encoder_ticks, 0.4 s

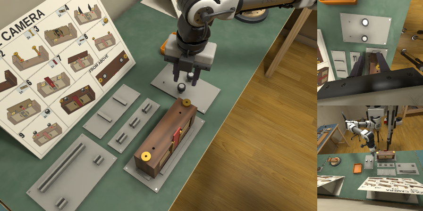R joints 43 109 -82 111 -69 90 121, 670 118 123, 0 0 -100, -79 -61 0, 38. Torso joints 555. Camera 381 416 636, 43 -31 -85, -58 -81 1
2541,3292,1116,3308,1265,3074,3427,38,555

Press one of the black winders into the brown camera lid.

2545,3266,1067,3264,1221,3056,3393,43,555
